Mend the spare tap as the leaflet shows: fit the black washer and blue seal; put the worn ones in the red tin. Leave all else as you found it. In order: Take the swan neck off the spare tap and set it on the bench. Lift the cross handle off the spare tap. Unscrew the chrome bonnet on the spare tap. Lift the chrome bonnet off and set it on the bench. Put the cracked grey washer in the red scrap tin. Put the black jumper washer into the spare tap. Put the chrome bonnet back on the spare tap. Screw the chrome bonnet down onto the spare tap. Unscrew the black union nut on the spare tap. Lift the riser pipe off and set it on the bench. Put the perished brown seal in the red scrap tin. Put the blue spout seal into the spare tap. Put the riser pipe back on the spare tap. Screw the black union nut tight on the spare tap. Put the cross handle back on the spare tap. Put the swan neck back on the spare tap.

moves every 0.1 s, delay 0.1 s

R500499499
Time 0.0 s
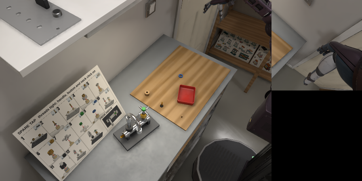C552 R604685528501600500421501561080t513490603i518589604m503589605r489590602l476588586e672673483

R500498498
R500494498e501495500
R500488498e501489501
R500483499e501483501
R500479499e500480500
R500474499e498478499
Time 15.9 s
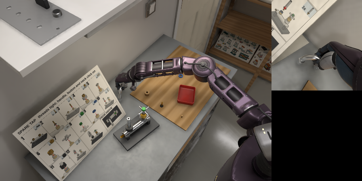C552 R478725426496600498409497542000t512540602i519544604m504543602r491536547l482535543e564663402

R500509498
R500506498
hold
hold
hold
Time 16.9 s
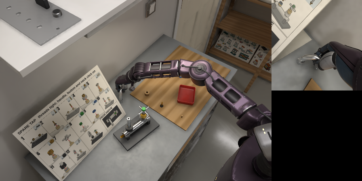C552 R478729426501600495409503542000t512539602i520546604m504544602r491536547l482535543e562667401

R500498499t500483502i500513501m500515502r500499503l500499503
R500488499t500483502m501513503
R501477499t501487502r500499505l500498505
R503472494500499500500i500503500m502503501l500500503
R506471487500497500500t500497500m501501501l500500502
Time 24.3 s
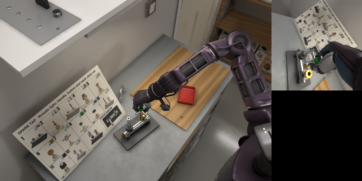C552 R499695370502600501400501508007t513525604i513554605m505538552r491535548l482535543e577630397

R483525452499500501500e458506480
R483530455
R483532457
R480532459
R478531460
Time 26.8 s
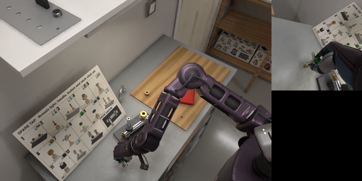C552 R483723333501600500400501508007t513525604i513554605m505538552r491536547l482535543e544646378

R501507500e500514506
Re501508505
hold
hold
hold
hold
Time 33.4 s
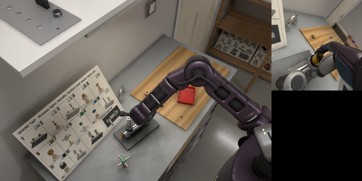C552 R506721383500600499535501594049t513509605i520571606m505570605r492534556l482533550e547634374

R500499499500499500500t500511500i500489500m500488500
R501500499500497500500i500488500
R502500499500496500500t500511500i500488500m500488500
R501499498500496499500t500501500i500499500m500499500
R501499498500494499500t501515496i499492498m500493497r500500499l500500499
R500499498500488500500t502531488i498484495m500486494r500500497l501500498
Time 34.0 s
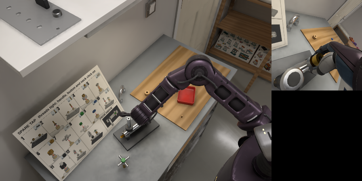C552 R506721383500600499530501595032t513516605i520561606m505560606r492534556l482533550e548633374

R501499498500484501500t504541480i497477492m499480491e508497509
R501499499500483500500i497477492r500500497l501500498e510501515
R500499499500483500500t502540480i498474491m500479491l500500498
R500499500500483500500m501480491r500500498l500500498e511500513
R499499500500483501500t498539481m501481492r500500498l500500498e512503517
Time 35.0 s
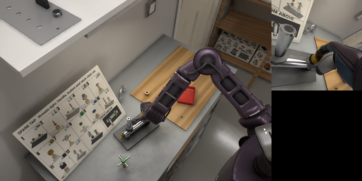C552 R507721384501600499480501598027t520519604i519561606m505557605r492534549l482534545e556633385

Rt491531487i499480494l500501499
R498499498500500500500t497516496i499490498m500492498
R498499498500502500500t507500500i499501500m499498500r500499501l500500501
R498498498500510500500t510498500i499504500m499500499
R499499498500523500500t508497500i499505500m500502499
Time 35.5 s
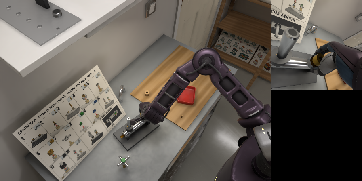C552 R506721384501600499481501598030t510518605i520561606m505560606r492534548l482535544e556633384

R499500498500533500500t504491499i500510499m500508499r500500501l500500501
R499500498500536500500t498492500i500505500m500508500r500500503e482507484
R500500498500528500500t496496500i500501500l501498503e485501482
Rt496500500i500498500m500501500
R501499498500503500500r500500502l500500502
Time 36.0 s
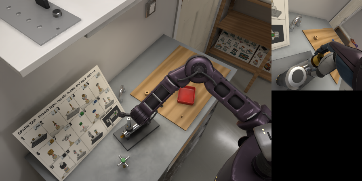C552 R505721383500600499531501595047t515509604i519569605m505569605r492533551l482534546e549636378

Rt499501500l500500501
Rt499501500r500500502l500500501
R500499500501499500500t499512500i501488500m500489500r500500503l500500503
R500499500501498500500t499512500m500488500l500500502
R501500500500497500500t500511500i500489500m500489500
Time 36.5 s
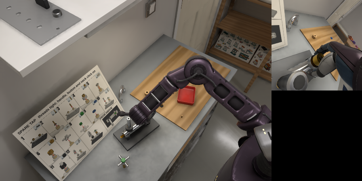C552 R506721383500600499534501594040t513513604i520565605m505566605r492533554l482533549e548636377

R501500500500496500500t501505499i499498499m500500499r500501500
R500500500500484500500t502517495i498494497m500496497r500500498l500500498
R500500500500464500500t502528490i498489496m500491495l501500498
R501499500500449500500i499487496m500490496r500500497e528497529
R501499500500444500500t502529490i499484496m500488496l501500498e537506541
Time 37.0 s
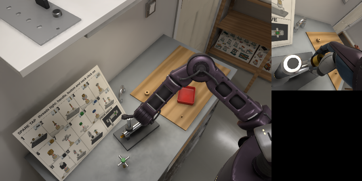C552 R506721384500600499507501600029t513518604i519561605m505560604r492533554l482533548e552634380

R500499500500443500500m500487496r500500498e544518548
R500499499500443501500r500500498l500500498e550529550
R500500499500444501500m500488496r500500498l500500498e551533544
R500500499500445501500e546526531
R500500499500449500500r500500498l500500498e536518520
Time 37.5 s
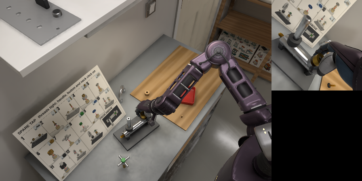C552 R505721384501600500418501558029t513519604i520560605m505560604r492533551l483533546e574643403

R500500499500459500500
R500500499500465500500
R501500499499468500500r499501499l500501499
R500500499499479501500
R500500499500492501500
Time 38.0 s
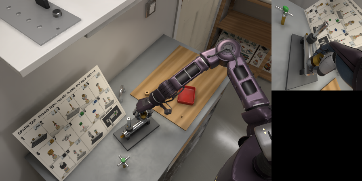C552 R504721384502600501401502486029t513519604i520561605m505560605r492534549l482533544e583645407

Rr500501499l500501499
hold
Rt502524493i498486497m500489497
R500499499500501500500t501510498i499494499m500495499
R501499499500503500500t500499500i500501500m500501500r500499501l500499501
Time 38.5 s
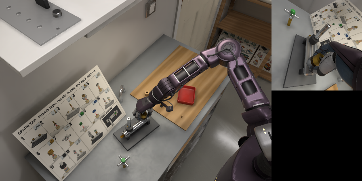C552 R504721384501600500402501479029t513519604i520561605m505560605r492535548l482535543e584646407

R501500498500514499500t500497500i500503500m500503500e505511505
R501500498500526499500t500496500i500504500m500504500e504519507
R500500499500535501500t501492500i500507500m500507500r500500502l501499502
R499499499501541501500t500494500i500505500m500507500r500500503l501499504
R499499498501546500500t500497500i499502500m500502500r500499503
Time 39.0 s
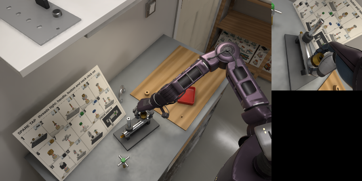C552 R505721384501600500402501520043t513512604i521567605m505567605r492534550l482533545e584651409

R499499498500548500500r500500504e468496487
R499500498500548500500l500500501e462484479
R499499498500548500500r500501503l500500501e457470468
R500500498501548499500r500500502l500500501e455463458
R500499498501548499500l500500501e458470456
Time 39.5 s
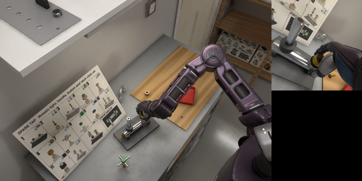C552 R505721384500600498452501588045t513510604i520568605m505568605r492534555l482533548e567646400

R501498499501548499500l500500502e464481459
R501498499500548499500e469488461
R500499499500543499500e473493464
R499499498500526500500
R500499498500509500500
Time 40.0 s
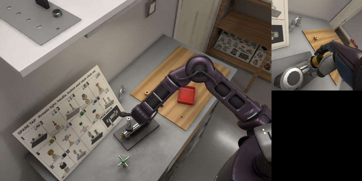C552 R506720384500600499531501595045t513510604i520568605m505568605r492534555l482533550e550636379

hold
Re499498497
hold
hold
R500499498500499500500t500507500i500493500m500493500
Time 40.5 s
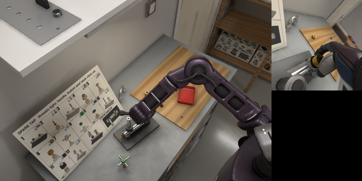C552 R506720384500600499534501594045t513510604i520568605m505568605r492534555l482533550e548636377

R500499498500497500500t500512500i500488500m500488500
R500499498500496500500t500512500i500488500m500488500
R500500498501493500500t500503500i500499500m500499500
R499500499501475500500t501513497i499495498m500496497r500500498l500500498
R500500499500455500500t502524492i499489496m500490495e523494523
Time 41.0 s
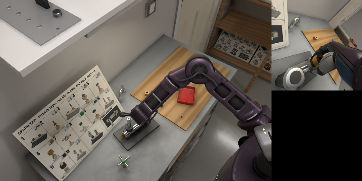C552 R506720383500600499524500597032t513517605i520561606m505561606r492534555l482533550e549635377

R500500499499445500500t503528490i499486496m500488495r500500497l501500498e534502538
R500500499499443500500t503529490i498483496m500485495l501501498e539509543
R500500499500444501500r500500498e545521547
R499500498500444501500r500500498l500500498e552535550
R499500499500445500500m499486495r500500498l500500498e548531538
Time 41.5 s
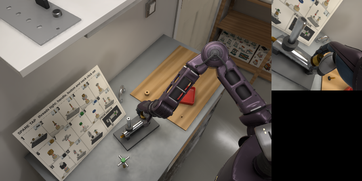C552 R505720384501600500431501572029t513519604i519561605m506560605r492534552l483534547e566638396

R500500498500446500500e540522525
R500500498500454500500r500500498l500500498
R500500498499464500500
R500500498499469500500
R500500498500473501500r500501499l500501499e504500501
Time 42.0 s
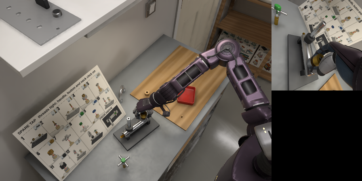C552 R504720383501600500400501498029t513519604i519560605m504560605r492533549l482533544e583646407

R499500498500484501500
hold
Rt502529489r499501499l500501499
hold
R500500498t501520495i500490498m500492498
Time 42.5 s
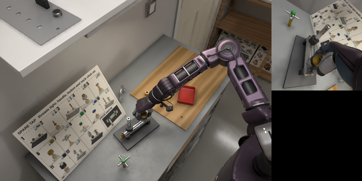C552 R504720383500600500402500478029t512518604i519560605m504559605r492535548l482535543e584646407

R500500498501502500500t501505500i500498500m500498500r501500501l500499500
R500500498501507499500t501499500i500502500m500501500r501499501l500499501e503506503
R501500498500520499500t501497500i499504500m500503500e505517506
R501500500500532500500t501494500i500507500m500507500
R500500500501540500500t501493500i500507500m501509500r500499502l500500502
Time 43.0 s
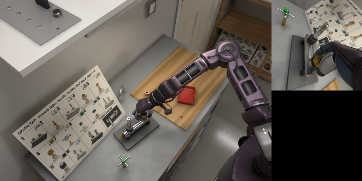C552 R504720383501600500400501497035t512515605i519563606m504563605r492534548l482534543e585649409

R499499499501544500500t500496500i501504500r499500505l500499502
R499499499501547500500t500499500m501501500l501498503
R499499499501548500500t500501500r500500503l501499504e465492484
R499500498501548500500r500500502e457474472
R500500498501548500500r500500502e454461460
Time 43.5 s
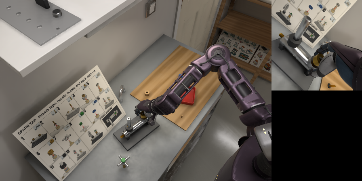C552 R505720384501600499430502571045t512510605i520568606m505568605r492534553l482533548e574651405

R500499499501549500500l500500501e455460451
R500498500501549500500l500500501e462475456
R500498500501548499500l500500501e468489463
R501499500501548499500e471496466
R500498499501536499500e479497473
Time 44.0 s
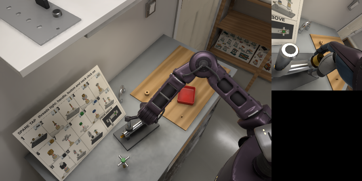C552 R506721384500600499511501599045t512511605i520568606m505568605r492534555l482533550e554637384

R500498498500517500500
R501499498500504500500
hold
R500500499t500501500i500499500m500499500
R499500499500498500500t500512500i500488500m500488500
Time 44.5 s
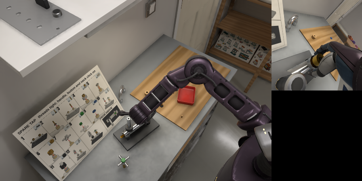C552 R506720383500600499534501594044t512511605i520568606m505568605r492534555l482533550e548636378

R499499499500497500500
R500499499500497500500t500508500i500494500m500492500
R501499498500496500500t501508498i499497498m500497498
R500500498500482500500t502520494i499491497m499492496r500500498l500500498
R500500499501462500500t502529489i498486495m499487494l501500498
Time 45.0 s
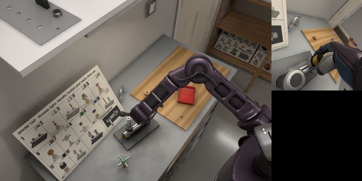C552 R506720383500600499527501596031t513517605i520561605m505561606r492534555l482533550e549636378

R501499499500449500500t502527490r500500497e528497529
R501499499500444500500t502529490i498484496m500485495l501500498e537507541
R501499500500444500500t501527490i498483496r500500498e545519548
R500499499500444500500t501528490r500500498l500500498e549531549
R500499499499444501500e551533543
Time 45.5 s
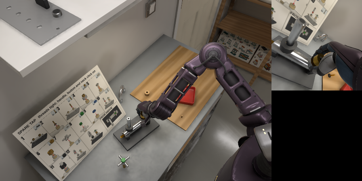C552 R505721384502600500437501578028t514519604i520560605m504560605r492534552l483533547e564637394

R500499499500444501500r500500498l500500498
R500499499500450501500
R500499499500462500500t500529490r500500498l500501498
R500500499500470500500
R500500499500472500500e504494499
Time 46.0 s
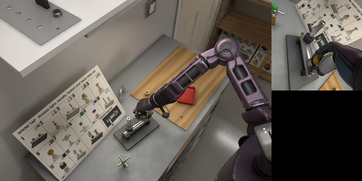C552 R504720383501600501400501503028t513519604i520560605m504560605r492534549l482533544e582644406

R500499499500479500500t501526491i498486496m501487495r500501499l500501499
R499499499500490501500t501523493i498488497m501488496
Rt500520494i499489497m501490496
R500499499t500521494m501490497r500501499l500501500
Rt500520495i499490498m500491497
